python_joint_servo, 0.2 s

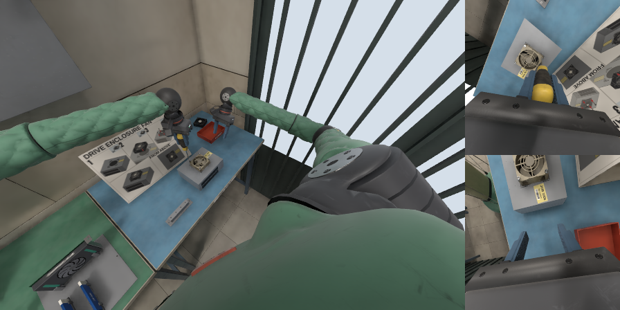R joints 27 56 -28 104 85 -94 -76, 683 -401 164, -12 41 -91, 96 28 0, 60. L joints 83 12 -92 101 82 -87 -141, 653 -181 257, 0 0 -100, 77 63 0, 29. Torso joints 873. Base. Head -38 50. Camera 124 -53 767, 50 -39 -77, -62 -79 0
right.servo_j([0.464, 0.971, -0.482, 1.810, 1.487, -1.641, -1.332])
right.gripper.move(0.060)
left.servo_j([1.452, 0.214, -1.613, 1.771, 1.439, -1.527, -2.464])
left.gripper.move(0.029)
torso.move(0.873)
base.move(0.000, 0.000, 0.000)
head.move(-0.664, 0.872)

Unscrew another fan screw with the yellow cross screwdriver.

right.servo_j([0.466, 0.970, -0.483, 1.809, 1.488, -1.643, -1.332])
left.servo_j([1.444, 0.221, -1.609, 1.776, 1.431, -1.518, -2.414])
left.gripper.move(0.000)
